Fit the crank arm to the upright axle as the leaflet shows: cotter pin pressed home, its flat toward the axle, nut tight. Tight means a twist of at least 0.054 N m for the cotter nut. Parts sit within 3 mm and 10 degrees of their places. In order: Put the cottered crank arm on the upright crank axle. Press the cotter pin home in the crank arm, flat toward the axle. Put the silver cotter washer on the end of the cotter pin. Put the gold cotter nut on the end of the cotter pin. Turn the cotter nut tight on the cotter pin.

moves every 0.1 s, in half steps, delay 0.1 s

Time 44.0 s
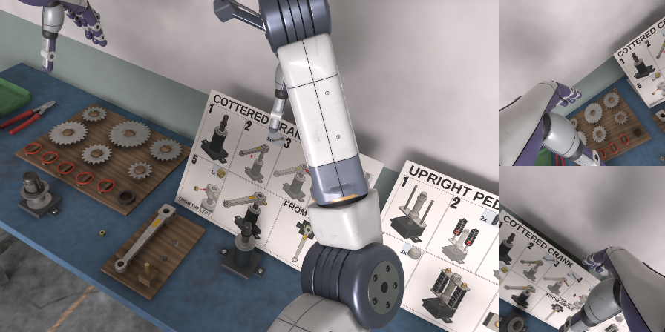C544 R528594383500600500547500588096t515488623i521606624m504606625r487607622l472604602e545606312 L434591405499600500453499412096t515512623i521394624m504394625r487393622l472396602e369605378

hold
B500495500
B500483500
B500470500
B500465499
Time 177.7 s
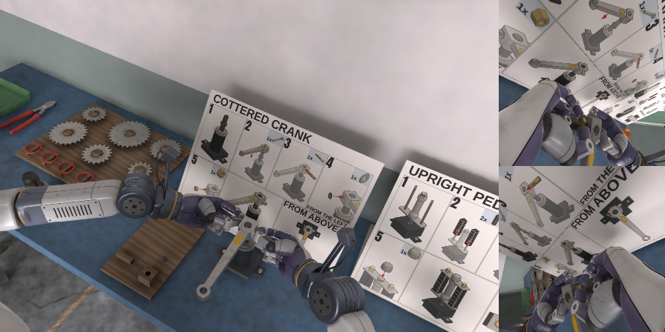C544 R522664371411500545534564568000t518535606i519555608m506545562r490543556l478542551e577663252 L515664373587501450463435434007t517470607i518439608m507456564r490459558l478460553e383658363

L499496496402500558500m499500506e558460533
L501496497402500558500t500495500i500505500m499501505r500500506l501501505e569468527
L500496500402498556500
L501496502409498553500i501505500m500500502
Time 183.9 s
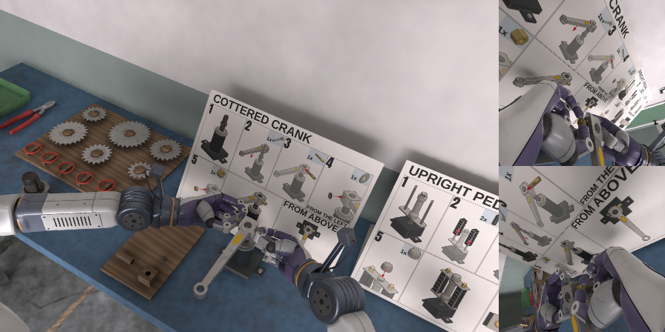C544 R522664371411500545534564568000t518535606i519555608m506545562r490543556l478542551e577663252 L515664374586502450453468418006t517469606i518440608m506455563r490458557l478458552e381660361

L499498498404498557500t500499500i499497500m500501505r500501504l500500501
L499498496402498558500m500502507l501502505
L499496496402500556500t500499500m500501507l500501504
L499496498400500557500t500499500i500502499m500500507r500501506l501502506e564460531
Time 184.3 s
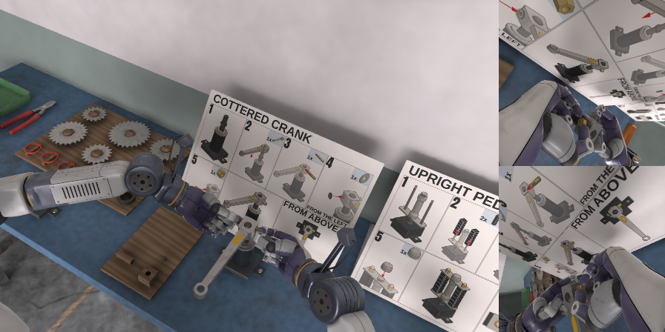C544 R522664371411500545534564568000t518535606i519555608m506545562r490543556l478542551e577663252 L515663374587501450481409464007t517469606i518437608m506457569r490459560l478460555e387654366

L500496500402500558500t500495500i501506499
L500496500402500558500i501505500
L500498500426500542500i500505500
L502498499465500520500t500502499i500501499
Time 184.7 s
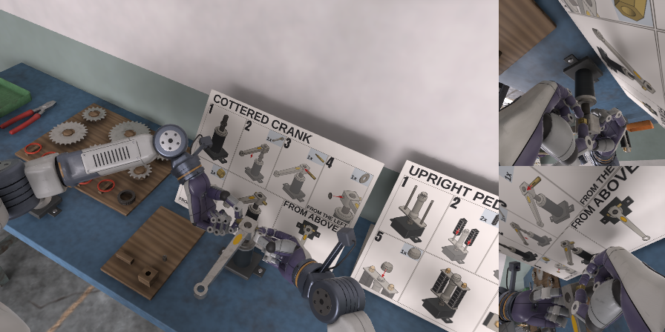C544 R522664371411500545534564568000t518535606i519555608m506545562r490543556l478542551e577663252 L515663374587501450520408533001t517465607i518441608m507457574r490460565l479461560e401648371

Lt501499498i501503498m500500498r500500499l500500499
Lt501496497i501505496m500500497r500500497l500500497
Lt501495498i501506497m500500497l501500497
Lt500495498i501506497m500500497r500500497
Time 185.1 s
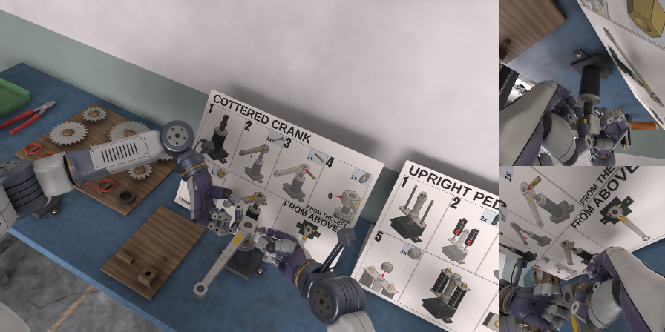C544 R522664371411500545534564568000t518535606i519555608m506545562r490543556l478542551e577663252 L515662373587501450525412540000t518465605i519442607m507457572r490460564l479461558e405647372

L498500501510500494500m500500497r500500497l501499497
L501502502544500474500t500495498i501507497m500500497
L501504502579502454500m500500497r500500497l500500498
L500504500596502445500t501494498m500500497r500500497l500500498
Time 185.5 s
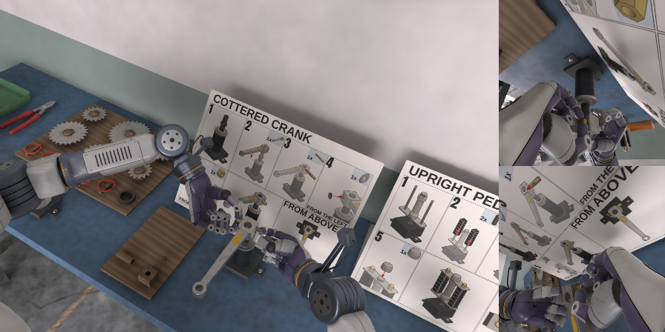C544 R522664371411500545534564568000t518535606i519555608m506545562r490543556l478542551e577663252 L515663374587501450513403520000t517465605i518443607m507456568r491460560l480460554e402648371

L500502500600502443500e427522479
L500502500598502444500m500500497r499499498l500499498e434526474
L501502502598502444500e445534470
L501500502598502442500e458544465
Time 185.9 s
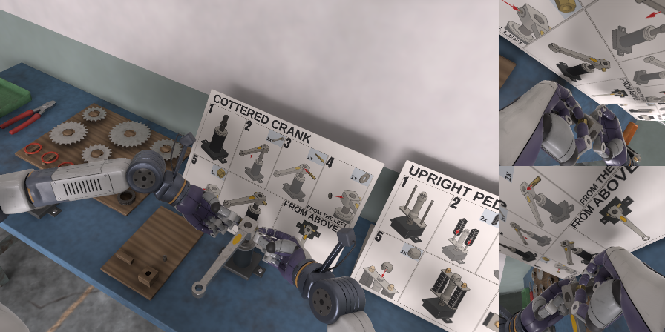C544 R522664371411500545534564568000t518535606i519555608m506545562r490543556l478542551e577663252 L515664374586502449473417451000t517465606i518443607m507456565r490459557l479460552e388653367

L501500504596502443500m500499498r500499499l500499499e472544466
L501500504593502446500e483524479
L501498504586500451500t501495497i501505497m500499499e495488504
L501500502556498467500t500498499i500502499m500500501
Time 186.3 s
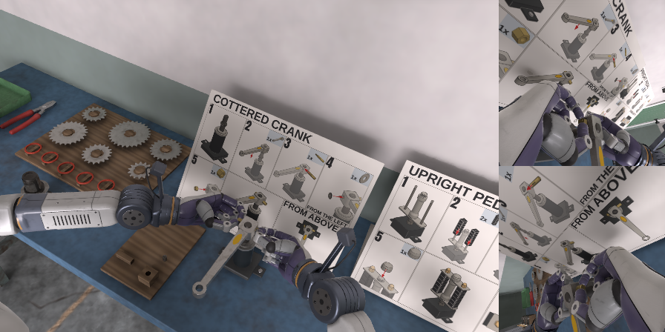C544 R522664371411500545534564568000t518535606i519555608m506545562r490543556l478542551e577662252 L515664374586503449450483415001t517465606i519443607m507455563r490459556l478459551e381660361

L500500500518500486500t500501500i500499500m500501501r500501501l500501501
L502500499469500514500t500503500i500497500
L501500497431498538500t500504501i500496500
L500500496411498552500e510508498
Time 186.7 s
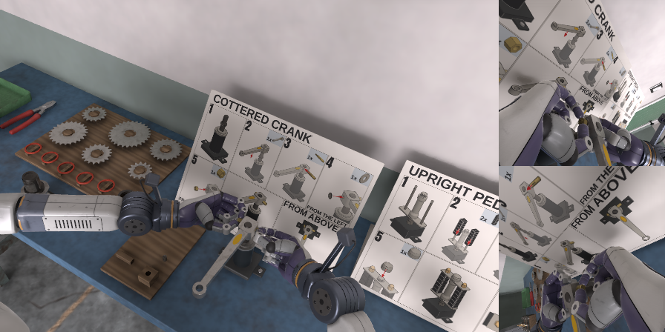C544 R522664371411500545534564568000t518535606i519555608m506545562r490543556l478542551e577662252 L515664374586502449450485414003t517467606i519441607m507456564r490459557l478460552e381658362

L497500497404498555500t500501500i499497500m500500501r500500501e520472524
L497496499404498555500m500500505r500500502l500500503e532452537
L499498496402500558500m500501507r500499505l501501503
L499496498402500558500m500501507r500500504l500501502
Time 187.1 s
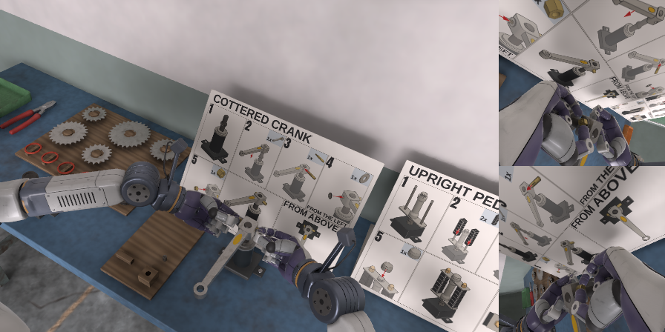C544 R522664371411500545534564568000t518535606i519555608m506545562r490543556l478542551e577663252 L515664374587501450472418450007t517469606i518438607m507457567r490460559l478460554e385656365

L499496498401500559500t500498500i500502500m499500506r500500506l501501505
L500496500402500556500t500495500i500505500
L502494499404500555500
L502496499432500540500t500499500i500505500m500499501
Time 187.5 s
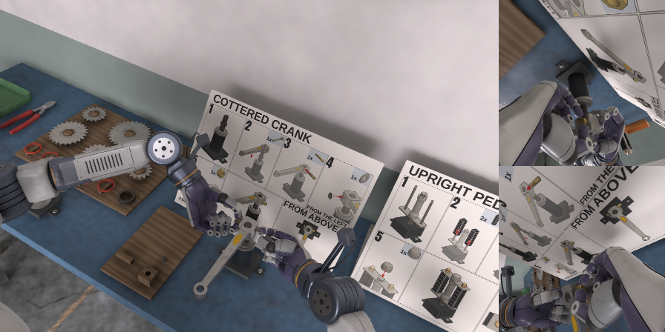C544 R522664371411500545534564568000t518535606i519555608m506545562r490543556l478542551e577662252 L515663373587501450512403519003t517466606i518440608m506457574r490460565l479461559e398650370

L502498499469500519500t500503500i500503500
Lt501500499i501502499
Lt501496498i501504497m500500497r500500497l500500498
L501500502t501494497i501505496
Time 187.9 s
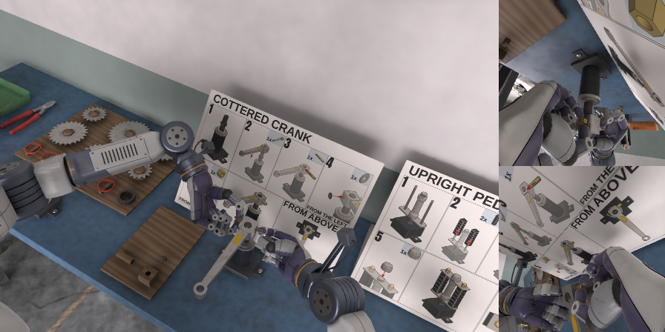C544 R522664371411500545534564568000t518535606i519555608m506545562r490543556l478542551e577662252 L515663373587501450524412540002t517467606i519442608m506456574r490459566l479461559e406648371

Lt500496498i500504497m500500497r500500497l501500497
L501500502512500493500t501495499i501506498m500500497r500500497
L499502503547500473500m500500497l501499498e459500499
L498504501582502452500t500495498m500500497r500500497l500500498
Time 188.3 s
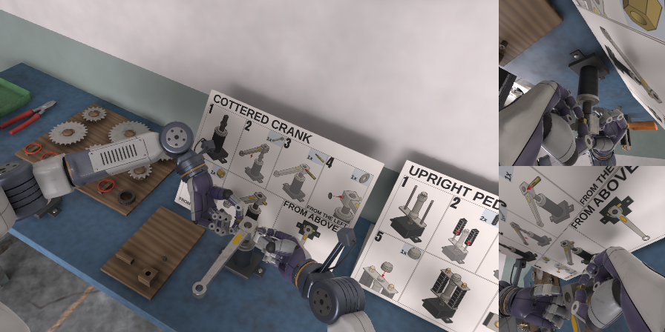C544 R522664371411500545534564568000t518535606i519555608m506545562r490543556l478542551e577662252 L515663373587501450520408533000t518465606i519443607m506456570r490459562l480461556e405648371

L500504500596502445500i501507496m500500497l500500498
L501502502598502444500t501494497m500500497r500500497l500500498
L501502502598502444500m500500497l500499498
L501500504598502444500i501506497m500500497r500499498e447536469
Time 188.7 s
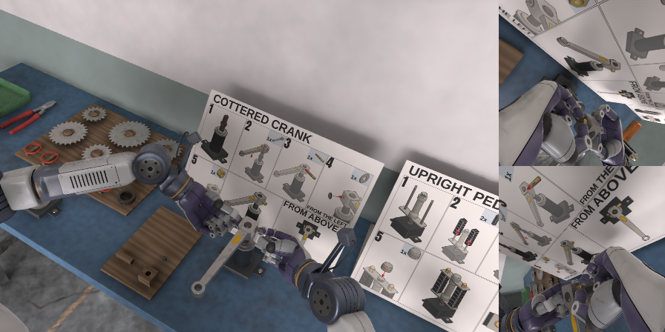C544 R522664371411500545534564568000t518535606i519555608m506545562r490543556l478542551e577663252 L515664373586502449482408465000t517465606i519443608m506456566r490460559l479460553e391652368

L501500504598502442500m500499498l500499499e457540468
L501498504598502442500e470540467
L501498504592502444500m500499499r499499499l500499499e482520481
L501498504583500450500t501495498i501505498e496486506
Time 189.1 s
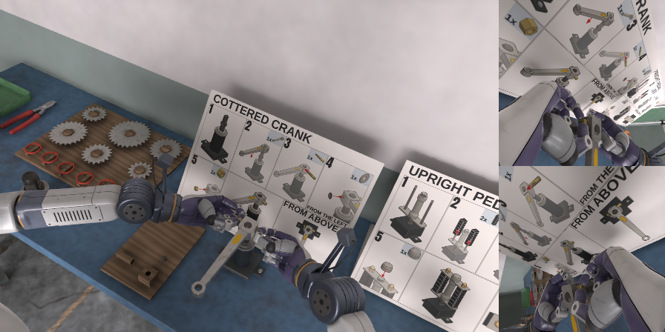C544 R522664371411500545534564568000t518535606i519555608m506545562r490543556l478542551e577663252 L515664374586503449452467418001t517465606i519443608m506455563r490459557l479459552e382660362

L501500502552498469500t500498499i500502499r500500499
L500500500513500490500t500501500i500499500m500501501r501501501l500501501
L500500500464500518500t500503500i500497500
L499500498426498542500t500504502i499496500e501516491
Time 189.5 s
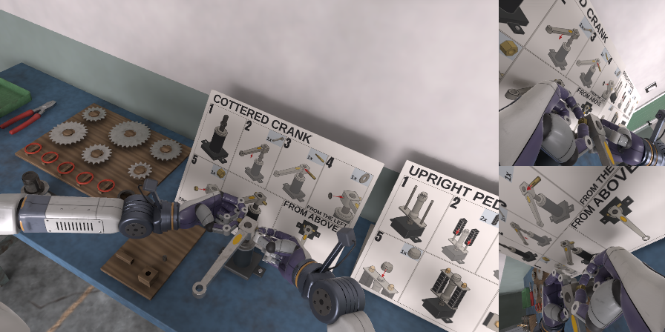C544 R522664371411500545534564568000t518535606i519555608m506545562r490543556l478542551e577663252 L516664374586502450450498414002t517466606i518443608m506456563r491459557l478459552e382658362

L499500496405498555500t500503501e512500504
L499500496402498558500t500501500i499497500m500500501r500500501l501500501e525472525
L499498498402498558500t500499499i500498500m500500505r500501503l500500502e535456535
L499500496401498559500m500501507r499501506l500501505e548456535
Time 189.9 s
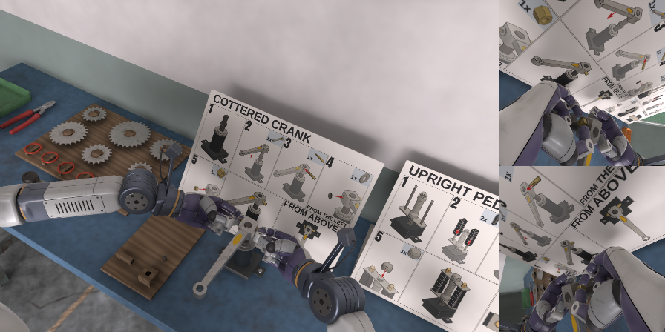C544 R522664371411500545534564568000t518535606i519555608m506545562r490543556l478542551e577663252 L515664374587501450466429439007t517470607i518439608m506456564r491459558l479460553e384658364

L499498496400500557500m500500506e559460530
L499496498402500556500t500495500i500505500m500500506r499500505l500501505
L500496500402500558500
L502496499405500555500t500501500i500505500
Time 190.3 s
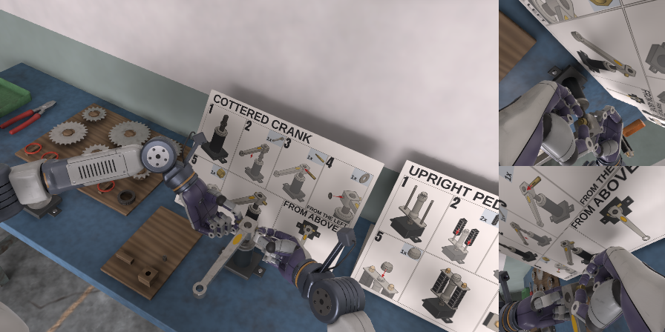C544 R522664371411500545534564568000t518535606i519555608m506545562r490543556l478542551e577662252 L515663373587501450504400504003t517467607i518440608m506457573r490460565l478461559e395650370

L502498499437500536500i500501499
L502500499475502514500t501499498i501503498l501500499
L500500500t501495497i501505497m500500497r500500497l501500497
L501500502500500500500t501493497i501506497
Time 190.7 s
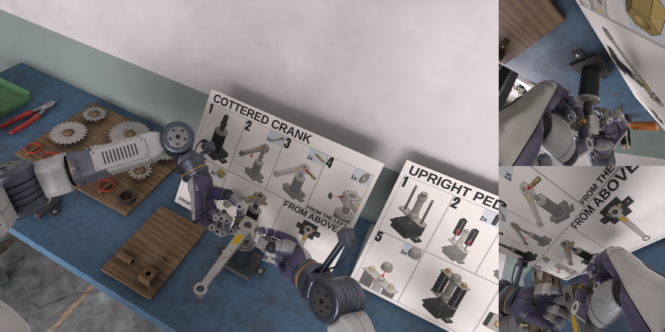C544 R522664371411500545534564568000t518535606i519555608m506545562r490543556l478542551e577662252 L515663373586501450524412540002t518467606i519443607m506457574r490460566l479461559e405648371

Lm500500497r500500497l501500497
L498500501506500498500t500497500i501504499m500500497r500500497l501499497
L498502501537500479500t500498500i500503499m500500497
L501504502574500458500m500500497r500500497l500499498
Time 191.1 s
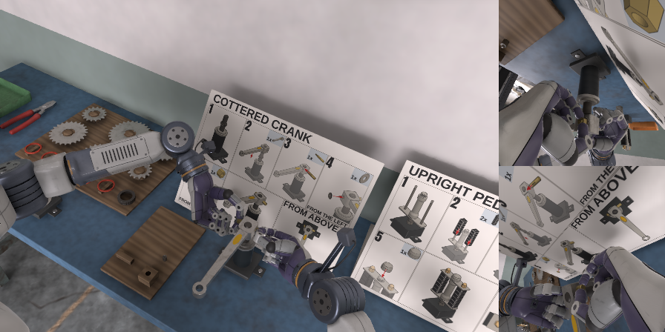C544 R522664371411500545534564568000t518535606i519555608m506545562r490543556l478542551e577662252 L515663373586502450523410536001t518465606i519443608m506457570r490460561l479461555e405647371

L498504501595502445500m500500497r500499498e427516488
L498502501598502444500t501497498i501504498r500499498l500499499e426520482
L501502502600502443500t501496498m500499498r500499498l500499498e434530474
L501502502599502441500t500495497i501505497m500499498r500499498e443538469
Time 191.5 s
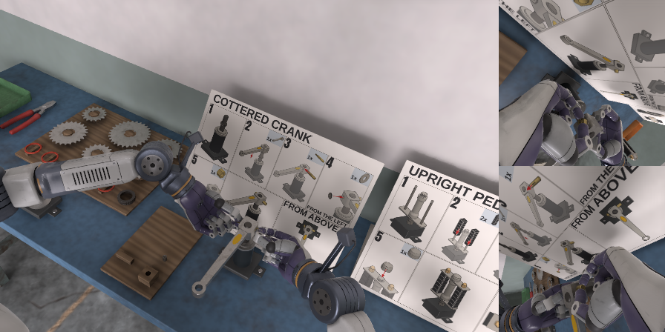C544 R522664371411500545534564568000t518535606i519555608m506545562r490543556l478542551e577663252 L515664373586502450485406470001t518466606i519443608m507457566r490459559l479459553e392651369

L499502503598502442500m500499498r500499498e454542465
L499502503596502445500t500494497i501506496m500499498l500499499e467544466
L501502502593502446500i501506497r500499499e481532473
L501500504587500448500e494498500
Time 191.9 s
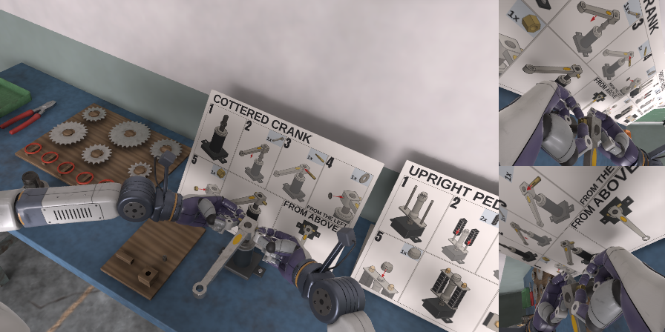C544 R522664371411500545534564568000t518535606i519555608m506545562r490543556l478542551e577663252 L515664374586503449454462420001t518465606i519443607m507455564r490458557l478458551e382659362

L501500504563500462500t500498499i500503499e503480514
L501500502t500501500i500500501m500500501r500501500l500501500e504488509
L500500500480500510500t500503501i500498500
L500500500440498532500t500504500i500496499
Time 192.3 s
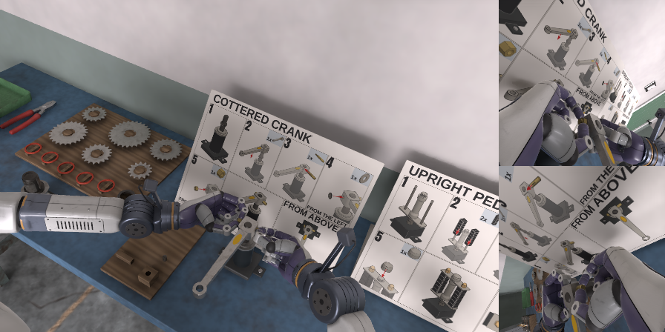C544 R522664371411500545534564568000t518535606i519555608m506545562r490543556l478542551e577663252 L516664374586503449449501414002t518466606i518443608m507455564r490459557l478458551e382658363

L499502498416498548500e507520491
L499500496407498554500i500497500r500500501l501500501e519484516
L499496498405498555500t500499500i499498500m500501504r500500503l501501504e530460533
L499498498404498557500m500502507r500501503l500501503e542456535
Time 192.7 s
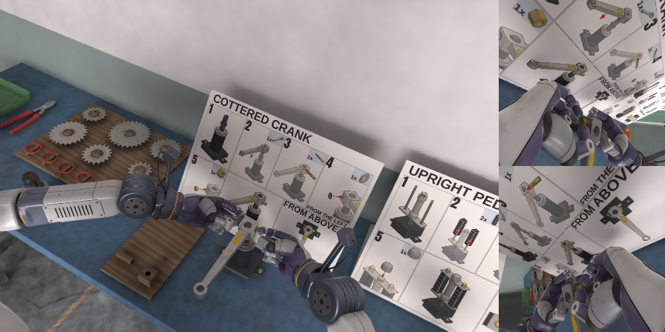C544 R522664371411500545534564568000t518535606i519555608m506545562r490543556l478542551e577662252 L516664374586501450462436433008t518470606i518439607m506455564r490459557l478459552e383659362

L499498496402500558500m500501507r500501506l500501505e554460533
L499496498402500558500l500501504e563464529
L499496498402500558500m500500502r500499503l501501504e572470525
L500496500401498559500m500500502r500500502e576476519
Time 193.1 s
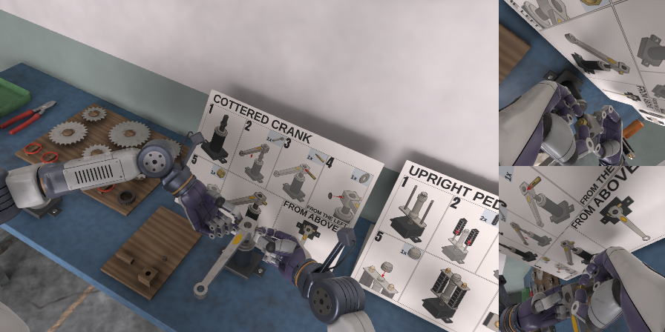C544 R522664371411500545534564568000t518535606i519555608m506545562r490543556l478542551e577662252 L515663373587501450499400495006t518468606i518438607m507456572r490460564l478461558e393652369

L500496500420500547500e565484511
L502498499458500523500e538492504
L502500499r500500501
hold
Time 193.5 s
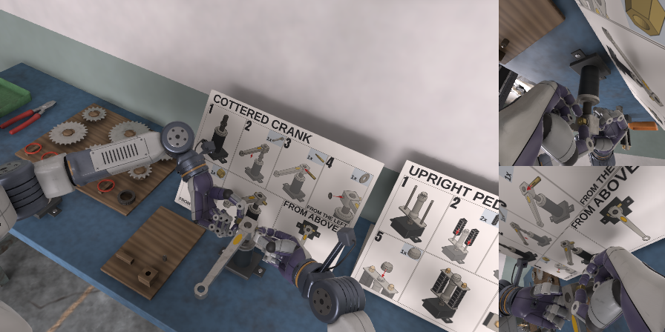C544 R522664371411500545534564568000t518535606i519555608m506545562r490543556l478542551e577663252 L515663373587501450524412540006t518468606i518438607m507457573r490460565l479461559e405648371

L500500500500500500500m500500501
hold
Rt501509496i501490494m500500501r500500501 L500500500505500496500
Rt502515492i503486490 L497500499519502488500
Rt503516491i504485489 L497500499530502484500
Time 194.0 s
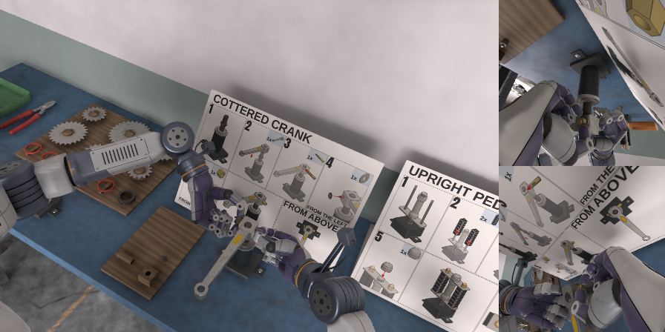C544 R522664371411500545534564568000t518535606i519555608m506545562r490543556l478542551e577663252 L515663373587501450523411539006t518468606i518438607m507457574r490460566l479461559e405648371

Rt503517491i504484489r499501499 L498498501534500482500
L500500500531500481500
Ri504483489 L500500500531500481500
L500500500531500481500
